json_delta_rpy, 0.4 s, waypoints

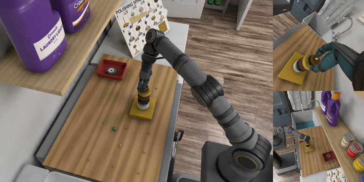R 484 -223 185, 0 -1 -100, 22 98 0, 43, tips 12 11 104, 20 67 106, 5 67 105. Base. Camera 391 407 902, 13 -63 -76, -97 -23 3

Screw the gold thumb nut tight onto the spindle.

{"arm": {"position": {"x": -0.9, "y": -0.1, "z": -0.8}, "rotation": {"roll": 0.3, "pitch": 0.2, "yaw": 1.0}, "grip": 0.49, "thumb": {"thumb_x": 1.0, "thumb_y": 3.0, "thumb_z": 0.0}, "index": {"index_x": 0.0, "index_y": -3.0, "index_z": 0.0}, "middle": {"middle_x": 0.0, "middle_y": -3.0, "middle_z": 0.0}}, "base": {"forward": 0.0, "left": -0.1, "turn_left": 0.0}}
